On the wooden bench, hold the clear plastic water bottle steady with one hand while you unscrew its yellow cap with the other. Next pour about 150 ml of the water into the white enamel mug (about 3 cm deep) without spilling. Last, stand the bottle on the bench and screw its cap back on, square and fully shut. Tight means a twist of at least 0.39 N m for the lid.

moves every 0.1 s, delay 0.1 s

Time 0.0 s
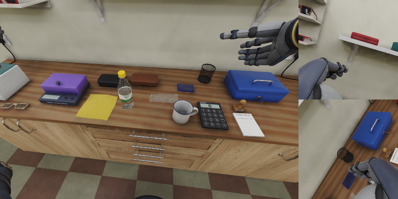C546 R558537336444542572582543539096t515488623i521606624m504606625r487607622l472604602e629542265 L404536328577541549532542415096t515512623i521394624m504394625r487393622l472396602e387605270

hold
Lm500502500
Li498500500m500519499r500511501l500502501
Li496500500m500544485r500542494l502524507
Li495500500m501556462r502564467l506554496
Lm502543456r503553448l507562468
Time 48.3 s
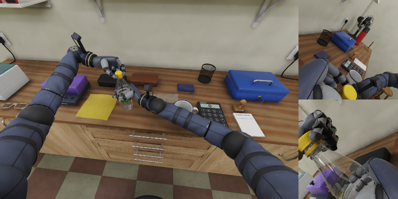C546 R459608362401515495493492599011t519522622i520554622m504544623r488551619l473563609e572602294 L469581360553531421417501444010t516472624i516438625m506455563r490457556l478459551e412585309

L500500501500509500500
Rm501493496l501498499
L499500500
hold
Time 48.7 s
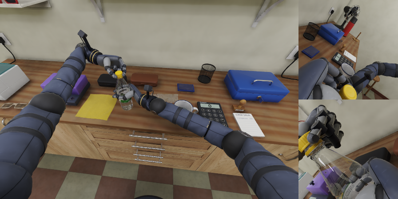C546 R459608362401515495493492599011t519522622i520554622m504544623r488551619l473562609e572602294 L469581360542530414410500456010t516472624i516438625m506455563r490457556l478459551e419579315

Rm501494497l501500500 Lt500488497i501511497
Lt500496499i500504499
Lt500501500i500499500
Ri500482492m499490494 Lt500502500i500498500
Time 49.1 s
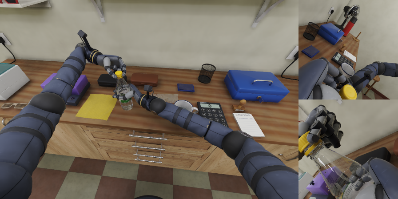C546 R459608362401515495493492599011t520522622i520554622m506544623r488550619l474562609e572602294 L469581360542530414410500456011t516472624i516437625m506455563r490457556l478459551e420579315

Lt500503500i501498500
Lt500504500i501497500
Rm500493497 Lt500509500i500489500m500501505r500502504l500500503
Li499488499m500501506r500501504l500501503
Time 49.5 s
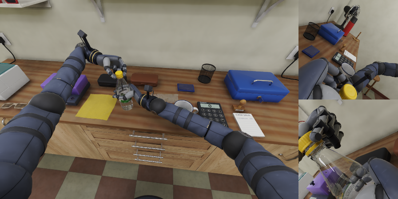C546 R459608362401515495493492599010t519523622i518553621m505543622r488550619l474562609e572602293 L469581360542530414410500456016t516475624i517433625m506455563r490457556l478459551e420579315

Li498491500m500500506r500502507l501502506
Li499498500m500500506l500501503
Lt499501500m500500505r500500504l500500503
L500500501m500501504r500500502l500500502
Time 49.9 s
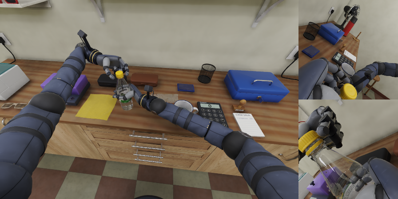C546 R459608362401515495493491599011t519523622i518553621m505544624r488550619l474562609e572602293 L469581360542530414410500456029t516482624i515422625m506456570r490459562l479460556e420579315

Lr500500502
L499499501m500500501
L499499502r500500502l500500501
L499499502
